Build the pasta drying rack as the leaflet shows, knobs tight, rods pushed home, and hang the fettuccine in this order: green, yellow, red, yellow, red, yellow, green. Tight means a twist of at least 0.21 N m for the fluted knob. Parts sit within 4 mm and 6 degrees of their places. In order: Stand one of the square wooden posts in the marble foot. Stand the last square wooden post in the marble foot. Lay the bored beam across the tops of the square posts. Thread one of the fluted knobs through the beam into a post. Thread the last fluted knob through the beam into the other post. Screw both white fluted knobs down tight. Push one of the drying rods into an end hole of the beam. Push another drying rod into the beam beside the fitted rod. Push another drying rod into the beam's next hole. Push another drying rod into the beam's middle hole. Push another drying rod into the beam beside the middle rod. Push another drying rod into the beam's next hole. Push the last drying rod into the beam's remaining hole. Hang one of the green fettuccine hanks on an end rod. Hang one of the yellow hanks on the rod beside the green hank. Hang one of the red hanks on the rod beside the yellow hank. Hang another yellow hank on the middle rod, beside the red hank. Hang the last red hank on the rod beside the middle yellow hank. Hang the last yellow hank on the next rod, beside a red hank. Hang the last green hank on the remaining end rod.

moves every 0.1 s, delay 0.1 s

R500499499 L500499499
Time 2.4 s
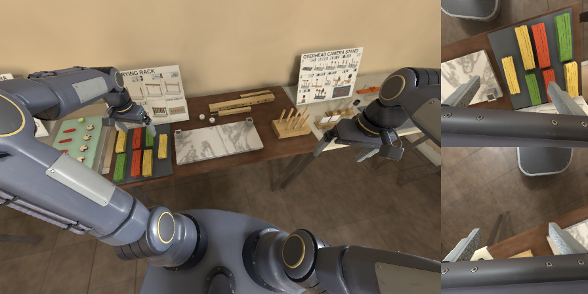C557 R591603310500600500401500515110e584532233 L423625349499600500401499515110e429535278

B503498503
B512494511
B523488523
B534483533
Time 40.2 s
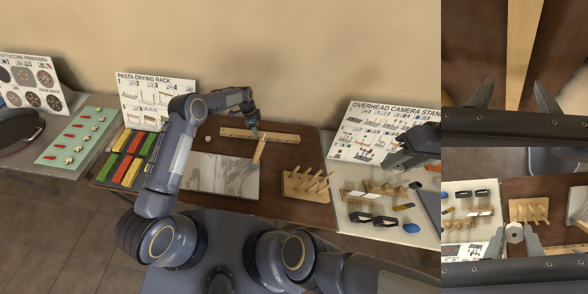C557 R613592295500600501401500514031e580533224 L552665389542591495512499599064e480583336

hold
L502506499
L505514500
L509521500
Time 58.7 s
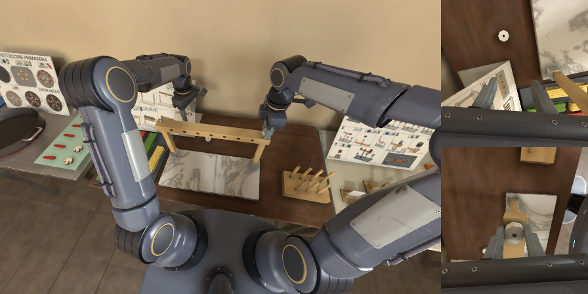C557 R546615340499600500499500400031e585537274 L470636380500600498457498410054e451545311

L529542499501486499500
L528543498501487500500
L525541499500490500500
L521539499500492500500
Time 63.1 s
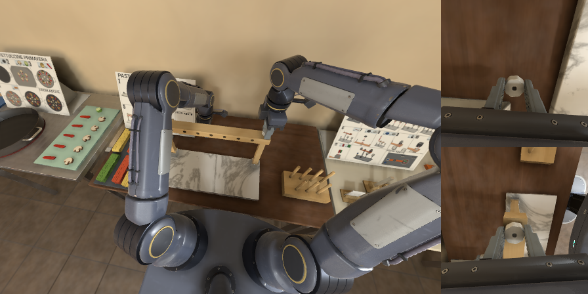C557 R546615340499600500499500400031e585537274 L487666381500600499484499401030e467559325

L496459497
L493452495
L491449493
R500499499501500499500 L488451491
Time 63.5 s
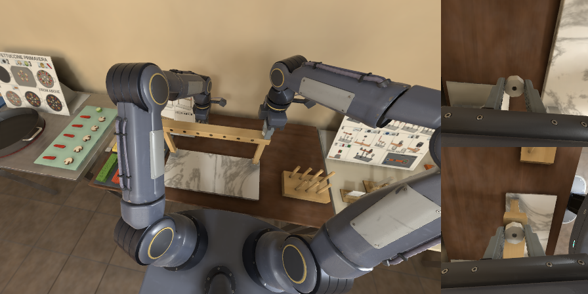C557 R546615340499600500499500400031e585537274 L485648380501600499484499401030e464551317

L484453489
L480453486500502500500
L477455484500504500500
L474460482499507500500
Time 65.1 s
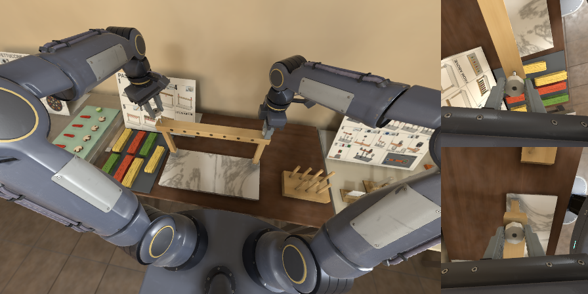C557 R546615340500600501499501400031e585537275 L447605355500600499449499414030e437532278

L502506499501500501500
L502512499
L502512498501500501500
L501510498
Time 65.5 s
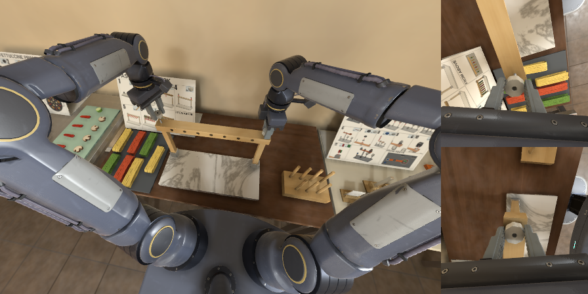C557 R546615340500600501499501400031e585537275 L447608355499600500449499414030e437532279

L501508499
L500508499
L500507499
L500506499
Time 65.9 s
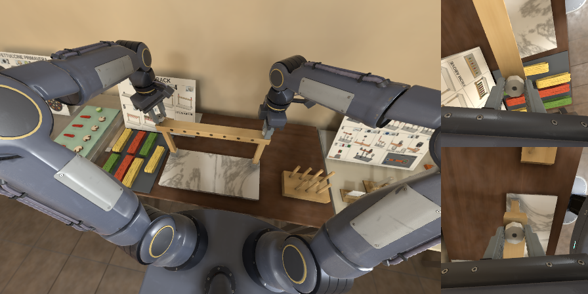C557 R546615340500600501499501400031e585537275 L447612355498600501449500414030e437533279

L500503499
hold
hold
R500501499 L500500499
R500501499500503500500 L500501499500504501500
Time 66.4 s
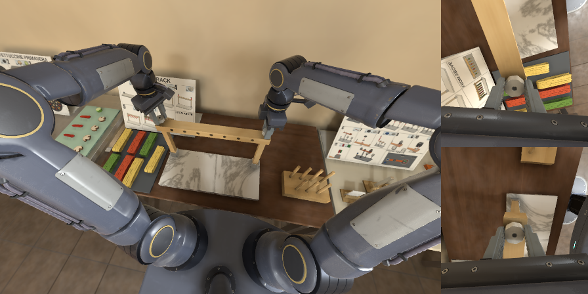C557 R546615340500600501499501400031e585537275 L447613355498600501449500414030e437533280

R500501499500521500500 L500501499499523501500
R501501499500541500500 L501500499499543501500
R500501499500550500500 L501500499499551500500
R500501499500552500500 L500500499499554501500
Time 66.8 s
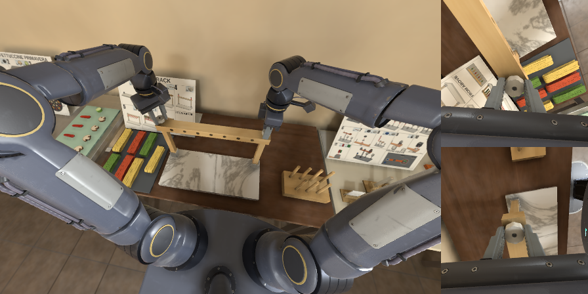C557 R546615340500600500468500405031e584537274 L447614355498600500424499436030e437533280

R500501499501552500500 L500500499499554501500
R501501499501552500500 L500500498499554501500
R501501499501553500500 L500500498499555501500
R501501499501553500500 L500500499499554501500
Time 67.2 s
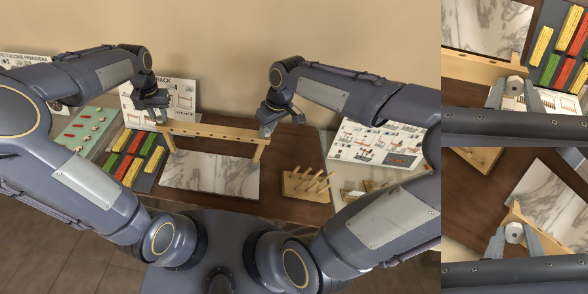C557 R546615340500600500411500454031e581535273 L447614355498600501401498511030e435533280

R501501499501552500500 L500500499499554501500
R501501499500552499500 L500500499500554502500
R500501499500552499500 L500500499500554502500
R500501499500552499500 L500500499500554501500
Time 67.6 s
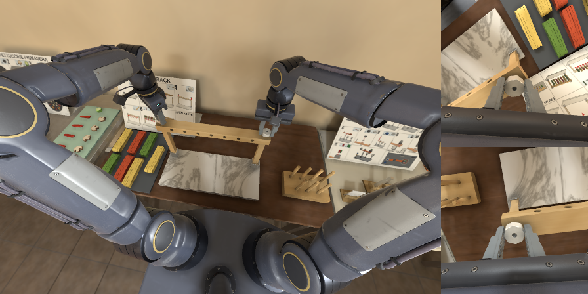C557 R546615340500600501402500520031e578534272 L447614355499600501432498573030e434534280

R500501499501553500500 L500500499500554501500
R500501499501552500500 L500500499500554501500
R500501499500553500500 L501500499500555502500
R500501499500552500500 L501500499500554501500
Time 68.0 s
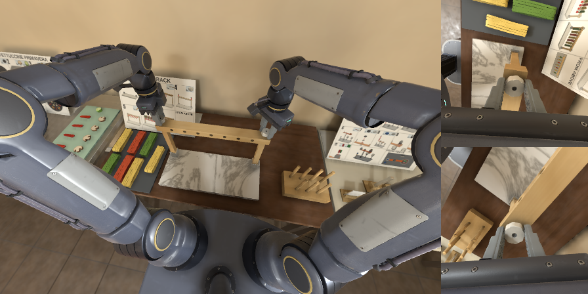C557 R546615341501600500453500588031e575533271 L447614356499600501517499599030e433534281

R500501499501553500500 L501500499500555501500
R500501499501552500500 L501500499500553501500
R500501499501553500500 L501500499499555501500
R500501499501548499500 L501500499499550501500
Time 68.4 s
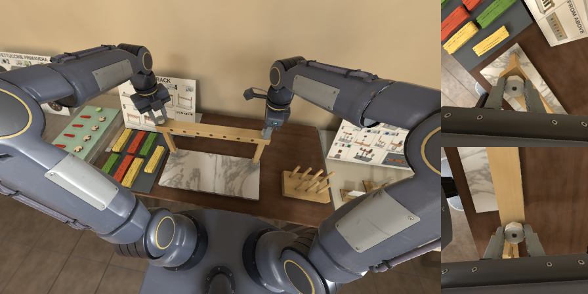C557 R546615340501600499529500596031e572532270 L447614356499600502583500556030e432535281

R500501500501530499500 L500500499500531500500
hold
R500501499500502500500 L501500499500502501500
hold
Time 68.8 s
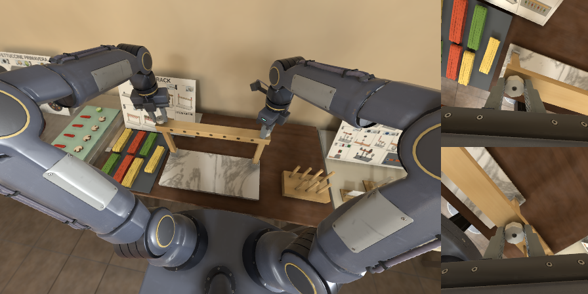C557 R546615340501600499568500573031e569532270 L447614356500600501599500511030e431535281

hold
hold
R500501499501500500516 L500500499500499500517
hold
L501500499500500501500
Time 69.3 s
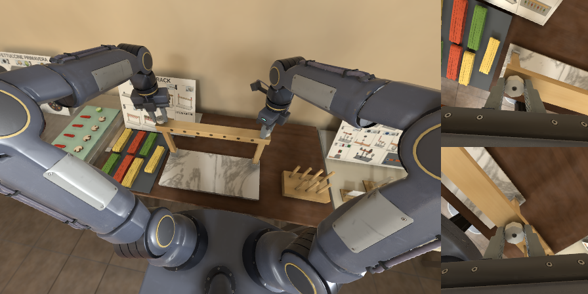C557 R546615340501600499569500573031e570532270 L448614356500600501599500511030e431535281

hold
hold
hold
R500499499500496500500 L500499498500496500500
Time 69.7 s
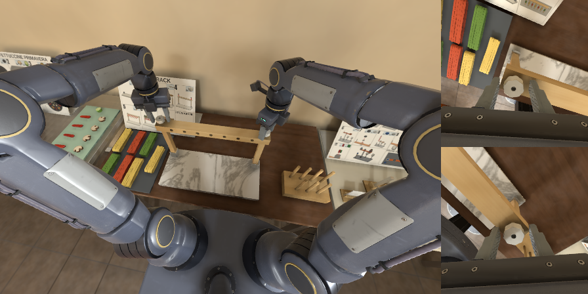C557 R546615340501600500569500573047e569532269 L448614356499600501599501511047e431535281

R500499499500478500500 L500499498501477500500
R501499499500459500500 L500499499501457499500
R501499499500450500500 L501499499501447499500
R501500499500447500500 L500500499501445500500
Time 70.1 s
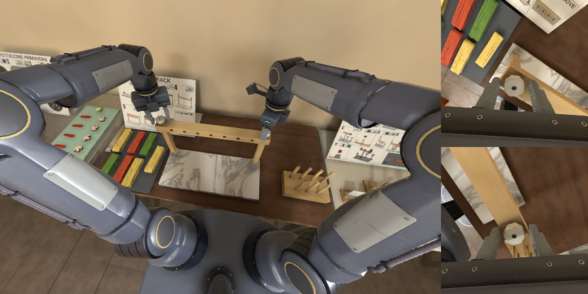C557 R546615340501600500543500590047e571532270 L447614356499600501591500543047e432535281

R500500499500446500500 L500500499501445500500
R501499499500447500500 L500499499501445499500
R500499499500447500500 L500499499501444499500
R500500499500447500500 L501499499501444500500
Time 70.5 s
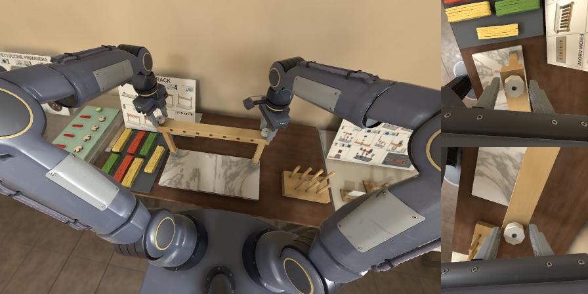C557 R546615341501600500465500594047e574533271 L447614356499600502530498595047e433534280

R500500498500447500500 L501499499501445500500
R501499498500448500500 L500499499501446499500
R501499499500448499500 L500499499501446499500
R500500499500447499500 L500499499501445499500
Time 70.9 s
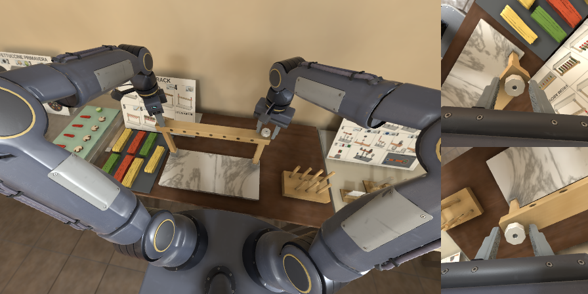C557 R546615340500600501409500541047e577534272 L447614355498600502450497587047e434534280

R500500499499447500500 L500500499501445499500
R501500499499448500500 L500500499501445499500
R501500499500448500500 L500499499501445499500
R500500499500447500500 L501499499501444499500
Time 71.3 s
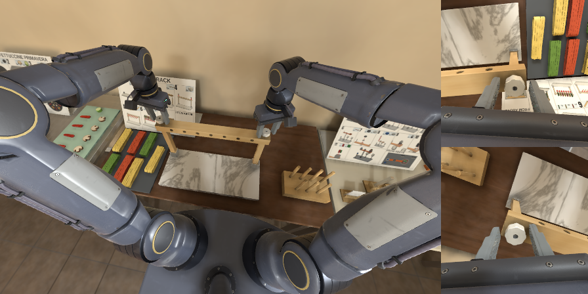C557 R546615340500600500407500464047e580535273 L447614355498600502403497522047e435533280

R500499499500446500500e510505504 L501499498501444499500
R500499499500448500500 L500499499500446499500
R500499498500448500500 L500499499500445500500
R500500499500448500500 L500500499501446500500
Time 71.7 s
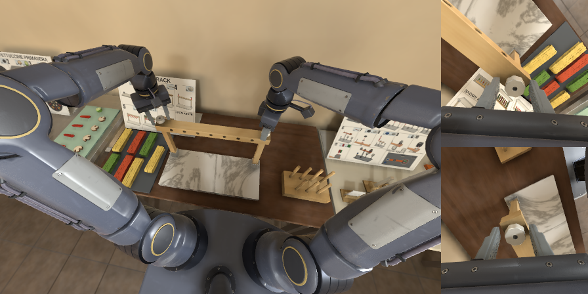C557 R546615340500600500461500408047e584537274 L447614355498600501418499442047e436533280

R500500499500447500500 L500500498501445500500
R500499499500447500500 L500499499501444499500
R500499499500447500500 L501499499501445499500
R500500499500447500500 L500499499501449499471
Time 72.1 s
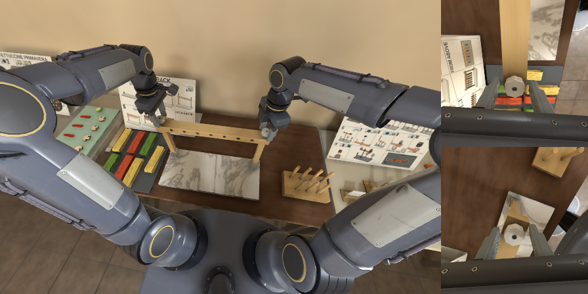C557 R546615340500600500538500407047e587538276 L447614355498600500487500401047e438533280

R500500499500447500500 L500499498501468500500
R500499498500451500471 L500499499501492500500
R501499499500470500500 L500500499500520500500
R501500499500492500500 L500500499499541501500
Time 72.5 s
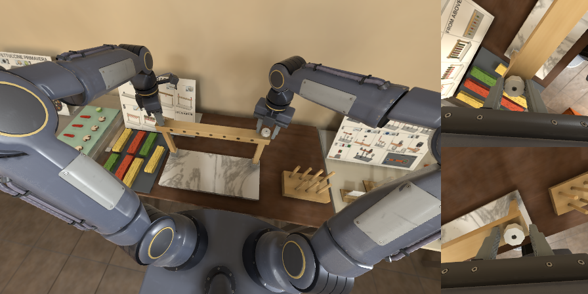C557 R546615340500600499592500460047e590540277 L448614355499600500534501406032e438532280

R500500499500521500500 L500500499499549501500
R500500499500544500500 L500500499499552500500
R500500499500554500500 L500500498499552500500
R500500499501556500500 L500500499499552501500
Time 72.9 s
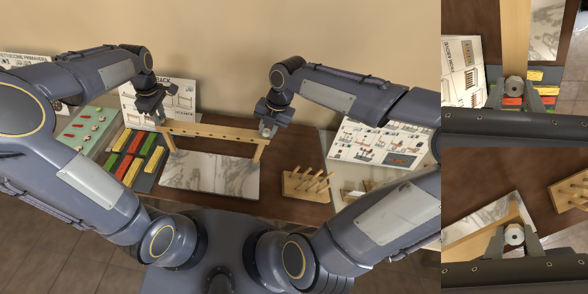C557 R546615340500600499580500440031e589540277 L447614355498600500467500406031e437533280

R500500499501556500500 L501500499499552501500
R500500499501555500500 L501500499499552501500
R500500500501555500500 L500500499499551501500
R501500500501555500500 L500500499499551501500
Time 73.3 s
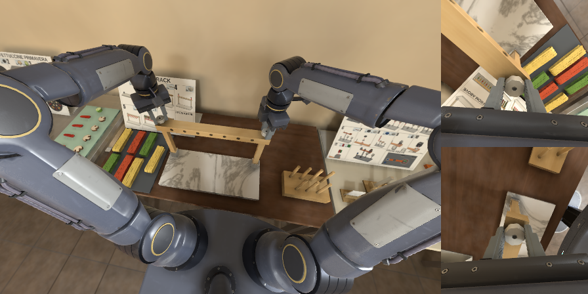C557 R546615340500600500520500402031e585537275 L447614355498600501415499447031e436533280

R501500500501555500500 L500500499500552502500
R501500499501555500500 L500500499500552502500
R500500499501556499500 L500500499499552502500
R500500499501555499500 L500500499499551501500
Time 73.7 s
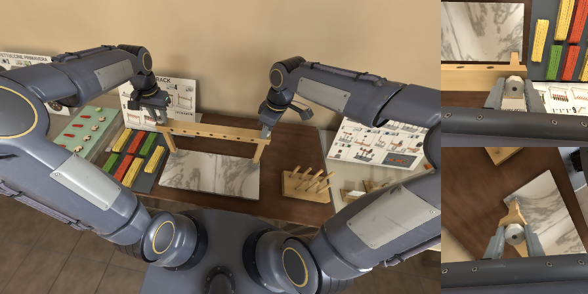C557 R546615340499600500433499426031e582536274 L447614355499600501405498531031e435534280

R501500500501556499500 L500500499500552501500
R501500500501556499500 L500500499500552501500
R501500499501555499500 L500500499500552501500
R501500499501555499500 L500500499500552501500
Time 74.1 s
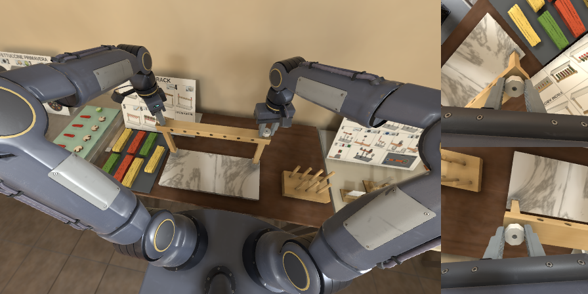C557 R546615340500600500400500499031e579535273 L447614355499600501453498588031e434534281

R501500499500555499500 L500500499500551502500
R501500499500555499500 L500500499500551502500
R501500499500554499500 L500500499500551501500
R501500498500556500500 L500500499500552500500
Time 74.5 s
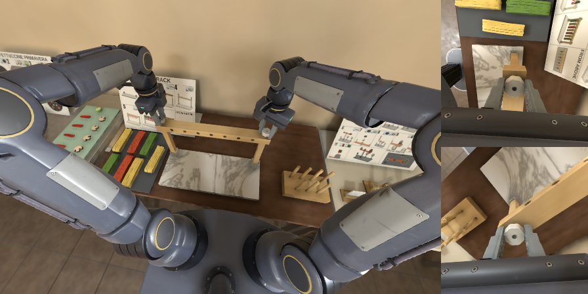C557 R546615341500600500424500565031e576533272 L447614356499600501519499598031e433534281

R501500498500555500500 L500500499500551501500
R500500499500556499500 L500500499500552501500
R500500499500554499500 L500500499500551501500
R500500499500555500500e495498499 L500500499499548501500
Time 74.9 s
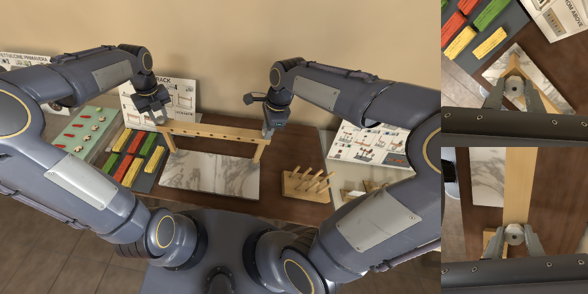C557 R546615340501600500508500600031e572532271 L447614356500600501588500548031e431535281

R500500498501555500500 L500500499500530501500
R500500499500552500500 L500500499500511501500
R500500499500532500500
R501500499500511500500
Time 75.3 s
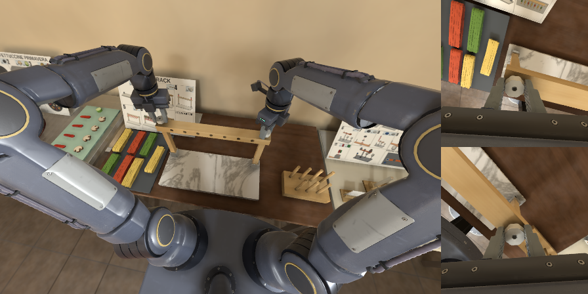C557 R546616340500600499577500563031e569532270 L448614356500600501600500504031e431535281

hold
hold
hold
R500500499500500499516 L500500498500500501516
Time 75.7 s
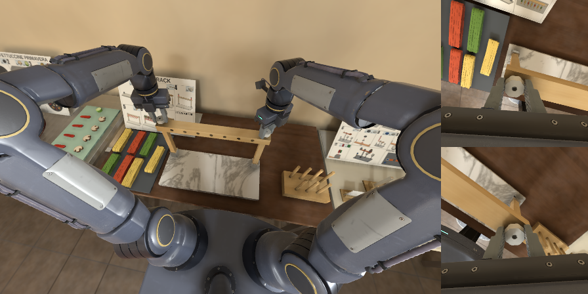C557 R546616340500600499583500555031e569532270 L448614356500600501600500504031e431535281

hold
L500500499
hold
hold
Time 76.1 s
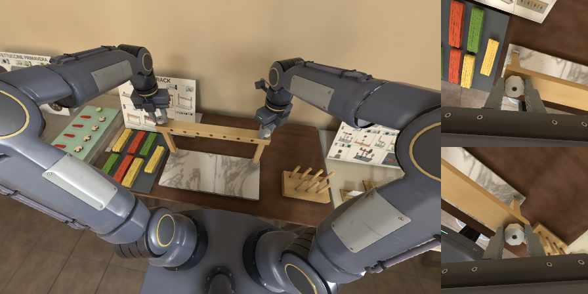C557 R546616340501600499583500555039e569532270 L447614356500600501600500504038e431535281

hold
R500499498501497500500 L501499499500496500500
R501499498500479500500 L501499499501478500500
R501500499500458500500 L500499499501459500500
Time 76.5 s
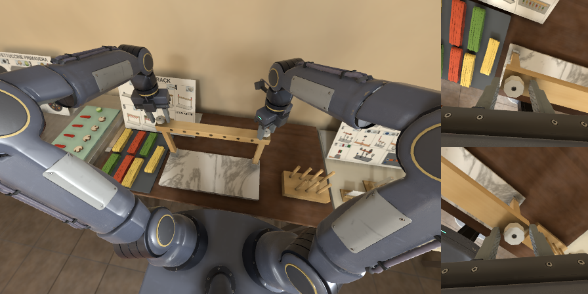C557 R546616340501600500580499560047e569532270 L448615356499600501599501511047e431535281

R501500499500450501500 L501499499501451499500
R501499499500449500500 L501500499501449499500
R500499499500447500500 L501499498501447500500
R500499499500448500500 L500499498500448500500
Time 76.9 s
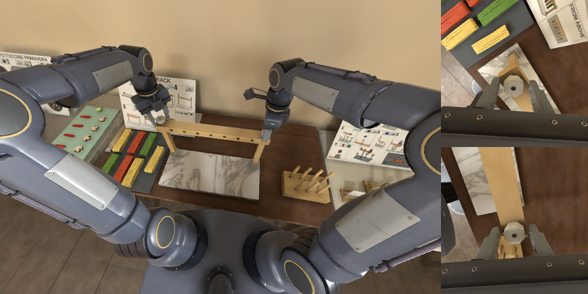C557 R546616340501600500518500598047e572532270 L447615356499600502566499575047e432535281

R501499499500448500500 L500499499501448499500
R500499499500448500500 L500499499501448499500
R500500499500447500500 L500499499501448500500
R500500499499447500500 L500499499501448500500
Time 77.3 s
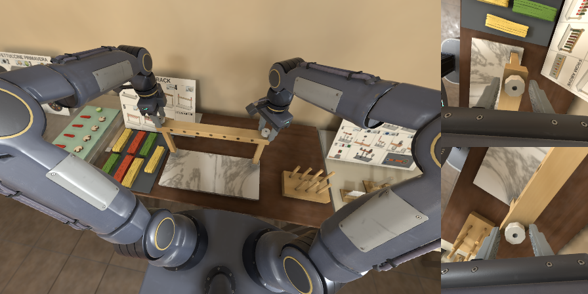C557 R546616340501600501451500587047e575533271 L447614355499600502504498600047e433534280

R501500499499447500500 L501499499501447499500
R501499499500448500500 L500499499501447499500
R500499498500447500500 L500499499501447499500
R500500498500447500500 L500499499500448499500
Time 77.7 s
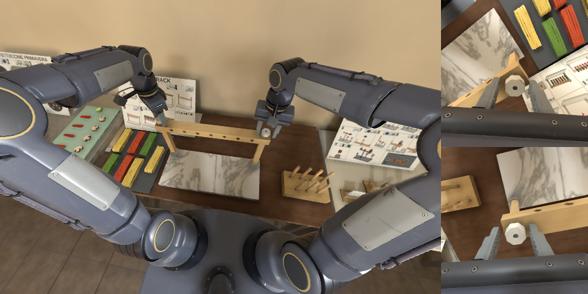C557 R546616340500600501401500517047e578534272 L446614355498600502425497566047e434534280

R501500499500448500500 L501499499500449500500
R501500499500448500500 L501500499501448500500
R500499499500449500500 L500500499501449500500
R500499499500448500500 L500499499501448499500
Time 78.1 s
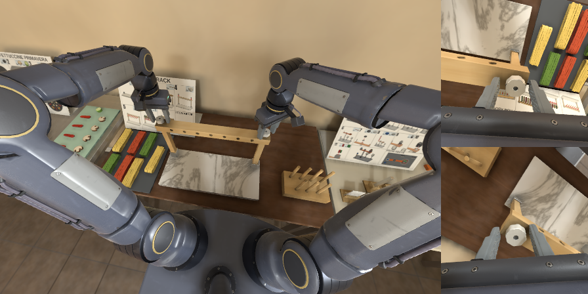C557 R546616340500600501419500442047e581535273 L447614355497600501400497494047e435533280

R500499499500448500500 L500499499501448499500
R500500499500448500500 L500499498501448499500
R500500499500448500500 L501500498501448500500
R500499499500448500500 L501500499501448500500
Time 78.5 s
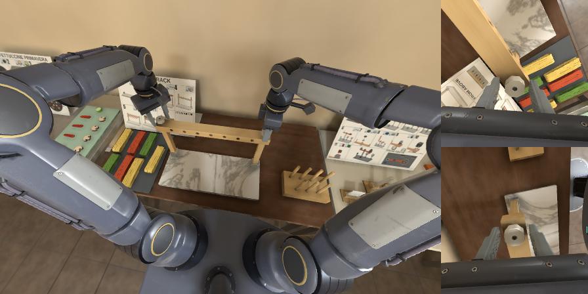C557 R546616340499600500483500401047e584537274 L447614354498600500433499426047e436533280

R500499499500447500500 L500499499501447499500
R500499499500448500500 L500499499501449499500
R500500499500448500500 L500499499501448500500
R500500499500449500500e510507505 L500499499501449500500
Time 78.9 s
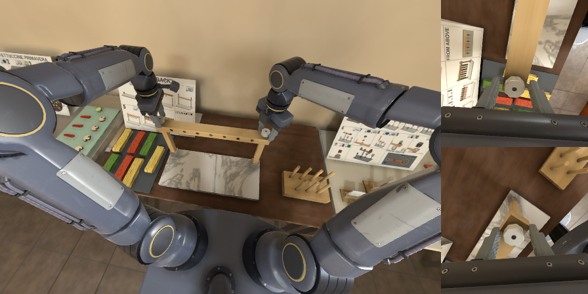C557 R546616340500600499558500419047e587538276 L448614355498600500505500400047e437533280

R500500499500447500500 L500499499501447499500
R500499499500452500471 L500499498501452499471
R500499499500469500500 L500499498501469500500
R501500498500489500500
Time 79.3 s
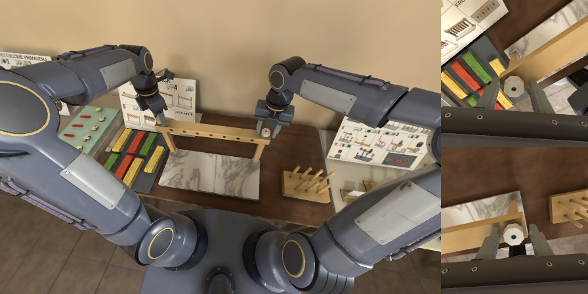C557 R546616340500600499598500478047e591541278 L448614355499600500570501429047e439532280

hold
R500499499
hold
hold
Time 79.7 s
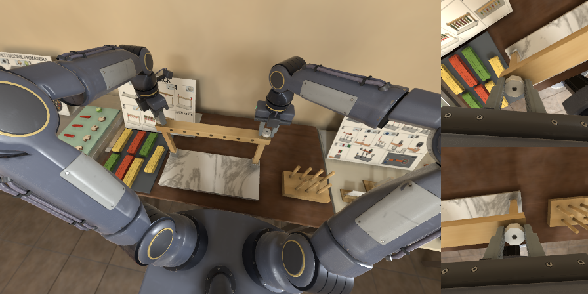C557 R546616340500600499598500482031e591541278 L448614355499600501573501432030e439532280

hold
R500499499500504500500 L501499499500503500500
R500499499501522500500 L501499499500522500500
R500499499501542500500 L500499499499542500500
R500499499501551500500 L500500499499551500500
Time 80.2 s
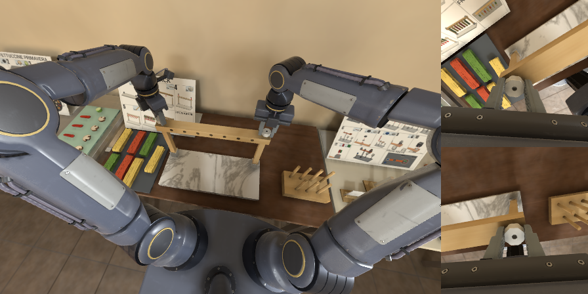C557 R546616340500600499595499469030e590541278 L448614355499600501563501422030e439532280

R501499499501552500500 L500500499499551501500
R501499499501552500500 L500500499499551501500
R501499499501553500500 L500500499499553501500
R500499499501552500500 L500500499499552501500
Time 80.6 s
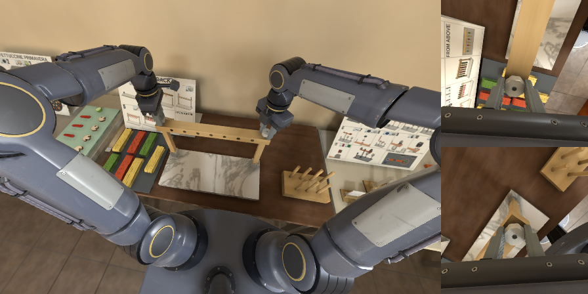C557 R546616340499600499546500411030e587538276 L448614355499600500491500400030e437533280

R500499500501552499500 L500500499499552501500
R501499500501552499500 L500500499499552501500
R501499499501553499500 L499500499500553501500
R501499499501554499500 L500500499500553502500
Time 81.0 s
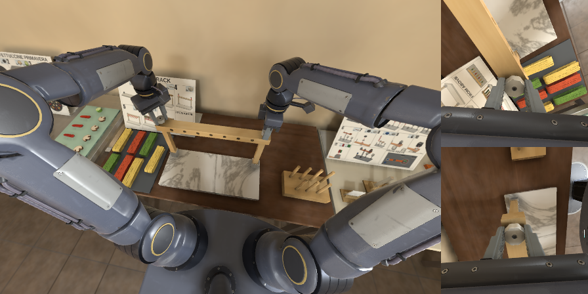C557 R546616340499600500470500405030e584537274 L447614355499600500424499435030e436533280

R501499499501552499500 L500500499500552502500
R501499499501551499500 L500500499499552502500
R501499499501553499500 L500500499499552502500
R501499500501553499500 L500500499499552502500
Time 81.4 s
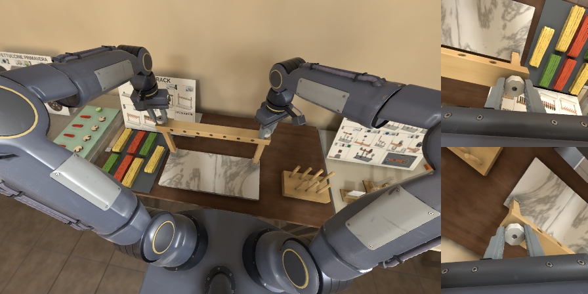C557 R546616340499600500411500455030e581535273 L447614355499600501400498509030e435533280

R501499500500553499500 L500500499500553502500
R501499499500553499500 L499500499500553502500
R501499499501552499500 L500500499500552502500
R501499499500552498500 L500500499500551502500
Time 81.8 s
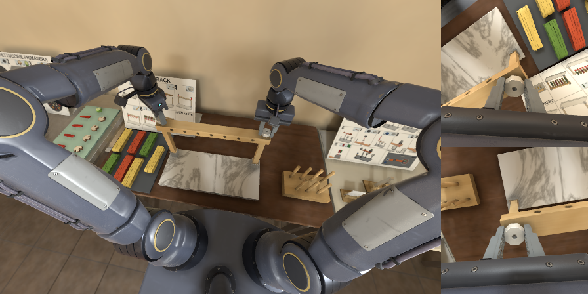C557 R546616340499600500405499532030e578534272 L447614355499600501436498577030e434534280

R501499499500552499500 L500500499500552502500
R501499498500552499500 L500500499500553501500
R501499498500554499500 L500500499500553501500
R501499499500552499500 L500500499500552501500
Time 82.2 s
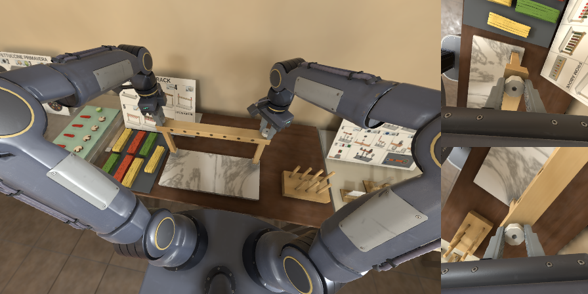C557 R546616340500600500456500590030e575533271 L447614355499600501509499600030e433534281

R501499499500552499500 L500500499500552501500
R501499499500552499500 L500500499500552501500
R501499499500552499500 L500500499500552501500
R500499499500553499500 L500500499500552501500
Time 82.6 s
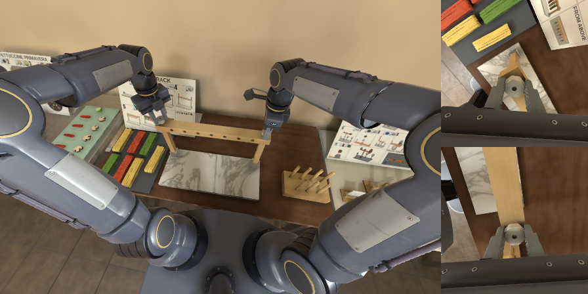C557 R546616340500600500523500597030e571532270 L447614356500600501570500572030e432535281

R500500498500549499500 L500500499500549501500
R501500498500530499500 L500500499501530501500
hold
R501499499500502500500
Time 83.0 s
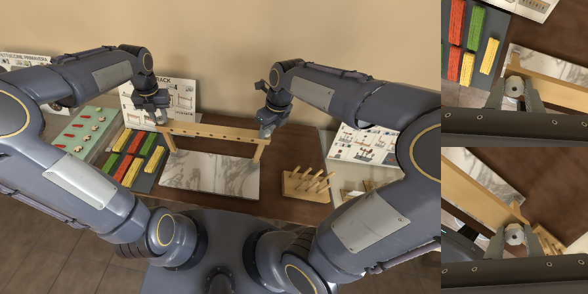C557 R546616340500600500583500556030e568531269 L448614355500600501600500505030e431535281

hold
hold
L500500500500500500500
R501500499500500499517 L500500500500500500517
hold
